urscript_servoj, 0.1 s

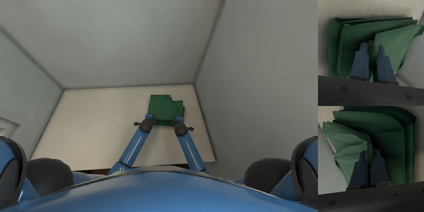R joints -18 -13 103 -19 -48 -58, 499 -137 74, 71 -3 -71, -70 10 -71, 8. L joints -26 -7 97 -16 -48 -62, 518 58 73, 70 -10 -71, 71 -3 70, 14. Torso joints 766. Base. Head 0 57. Camera 100 0 879, 54 0 -84, 0 -100 0
servoj([-0.3152, -0.2209, 1.7920, -0.3337, -0.8454, -1.0133]) # right
rq_move(233) # right
servoj([-0.4471, -0.1160, 1.6966, -0.2873, -0.8424, -1.0857]) # left
rq_move(217) # left
set_torso([0.766])
set_base([0.000, 0.000, 0.0000])
set_head([-0.0006, 0.9991])

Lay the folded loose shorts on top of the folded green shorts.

servoj([-0.3135, -0.2242, 1.7939, -0.3336, -0.8435, -1.0132]) # right
rq_move(243) # right
servoj([-0.4477, -0.1199, 1.6980, -0.2862, -0.8409, -1.0861]) # left
rq_move(233) # left
set_base([0.000, 0.000, 0.0001])
set_head([-0.0025, 0.9993])
